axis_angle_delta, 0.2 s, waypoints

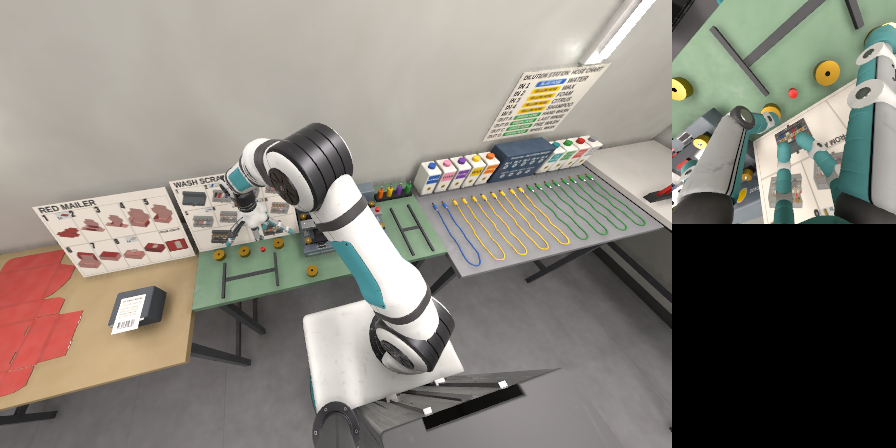R 536 329 131, 0 -1 -100, 100 -2 0, 30, tips 0 -23 147, 112 -37 130, 14 19 147, -13 18 147, -113 -37 129. Base. Head -14 54. Camera 12 171 837, 56 -15 -81, -25 -97 0

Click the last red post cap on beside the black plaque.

position: -0.1 2.0 -4.1; rotation: 0.99 -0.16 0.06 0.4; gripper: 3.0; thumb: 0.0 0.1 -0.1; index: 0.2 0.0 -0.2; middle: 0.0 0.0 0.0; ring: 0.0 0.0 0.0; little: 0.0 0.0 0.1
base: 0.0 0.0 0.0
